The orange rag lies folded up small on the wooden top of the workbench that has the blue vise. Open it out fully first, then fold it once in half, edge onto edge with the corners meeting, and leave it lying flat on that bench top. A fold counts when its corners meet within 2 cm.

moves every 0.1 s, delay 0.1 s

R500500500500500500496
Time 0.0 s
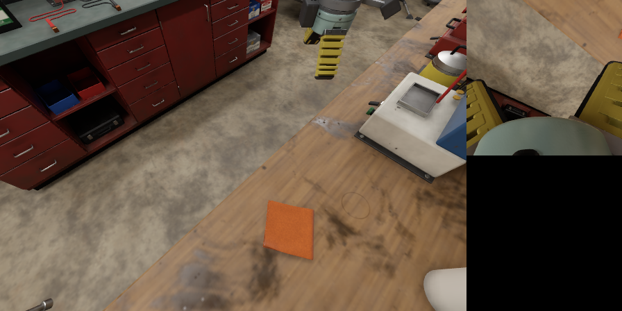C558 R548558347501600499498499400087e509512356

R499501495499504500500
R498502487498509499491e499504499
R497503480498514498500e499507498
R497504476498517498489e500509498
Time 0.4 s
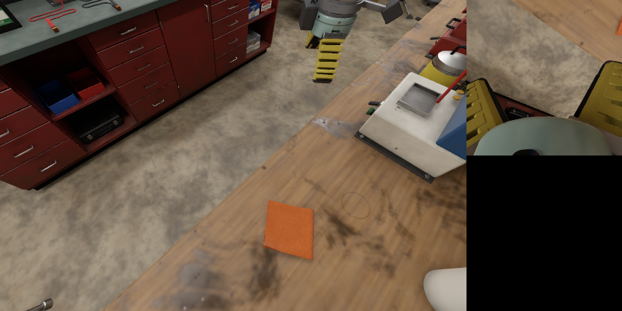C558 R548559344501600498490498401082e509512356

R497504474497518498500e502509497
R497504475496517498494e503509497
R496504475496518498500
R496504474497518498493
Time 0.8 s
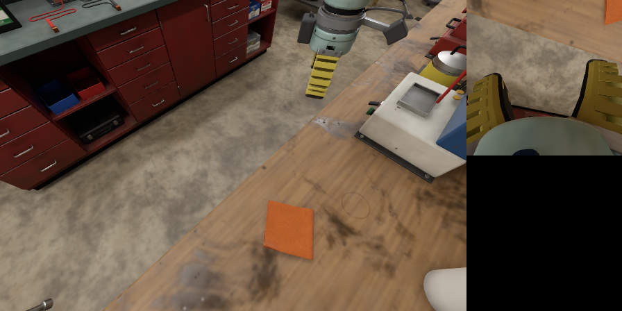C558 R546560333503600494465495406070e509516355

R497503474497518498500
R497502474497518498493
R497502474497518498500
R497502473497518498495e509505493
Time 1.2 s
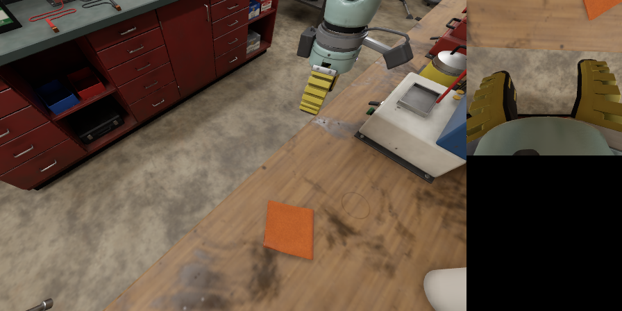C558 R545562322504599490442494419061e511517352

R497501474499518499500e512505491
R497500474501518499495
R497499472501518499500
R497499472501518499495
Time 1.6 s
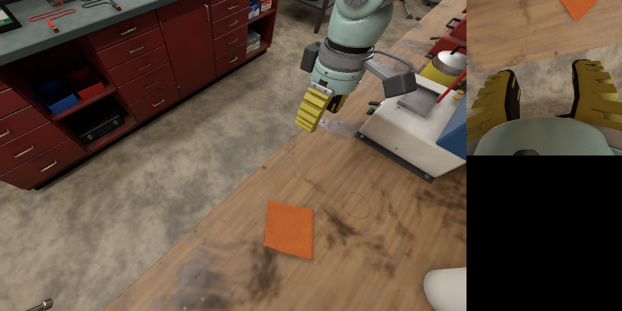C558 R544563311503599489423496437054e516518348

R497499473501518500500
R498499473501518500495
R498499474501518499500
R498498474501518499500
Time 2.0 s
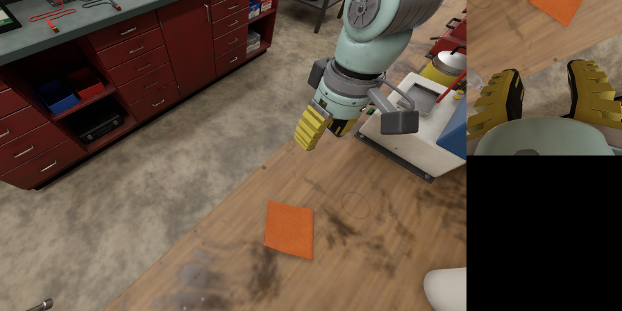C558 R543563300502600492409498459047e526515343

R497499476501516499496
R499499479501514499500
R498499484501510500500
R500498491500505500500
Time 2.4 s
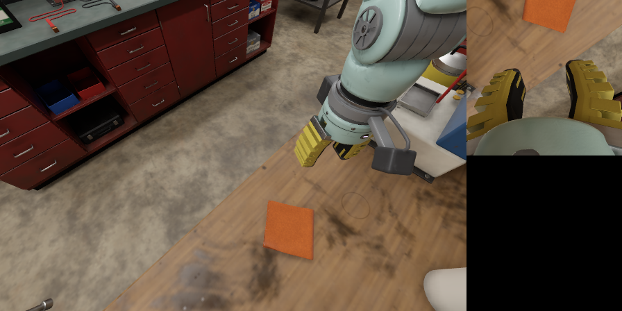C558 R542563291502600495402501480045e537508335

hold
hold
R501499499499500500500
R500500500
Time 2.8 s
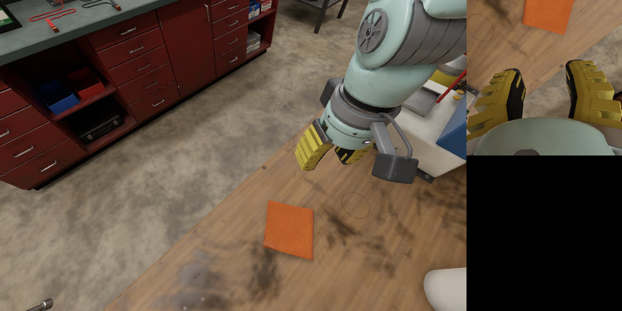C558 R542563290501600495402500482045e538505333

R500504500e500506501
R500511500e500512500
R500517500e500518500
R500522500e500521500
